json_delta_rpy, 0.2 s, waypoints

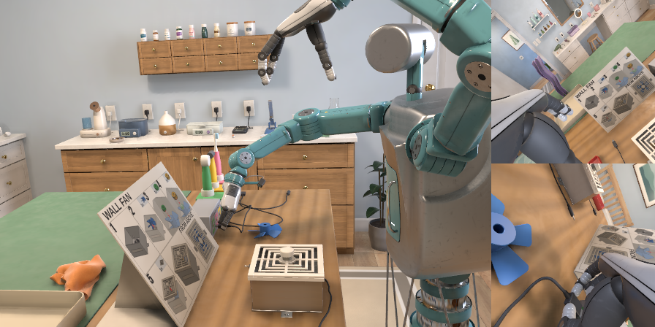R 633 -87 29, 35 0 -94, -2 100 -1, 6, tips 17 32 107, 18 60 108, 7 45 62. L 376 377 516, 0 0 -100, -100 0 0, 96, tips 15 12 123, 21 -106 124, 4 -106 125. Base. Camera 348 1265 580, 14 -96 -25, -99 -14 -5

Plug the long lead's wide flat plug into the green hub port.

{"right": {"position": {"x": -0.1, "y": 0.1, "z": 0.9}, "grip": 0.00, "thumb": {"thumb_x": 0.0, "thumb_y": 6.9, "thumb_z": -3.9}, "index": {"index_x": 2.0, "index_y": -10.2, "index_z": -6.0}, "middle": {"middle_x": 0.0, "middle_y": 0.0, "middle_z": 0.8}}, "left": {"position": {"x": 0.1, "y": 0.0, "z": -0.3}, "rotation": {"roll": 0.1, "pitch": 0.1, "yaw": 0.0}}, "base": {"forward": -0.2, "left": -0.4, "turn_left": 0.0}}
